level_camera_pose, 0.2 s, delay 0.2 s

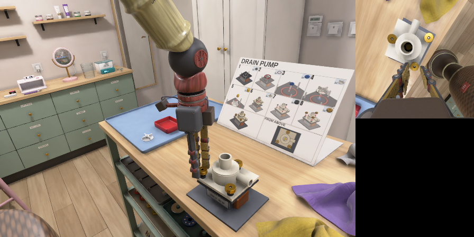R 15 364 486, 1 100 0, -37 1 -93, 32. Camera 466, -4 42 91, 99 11 0
R504591372501600500463501407032

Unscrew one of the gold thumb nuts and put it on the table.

R504591372500600500439501421018
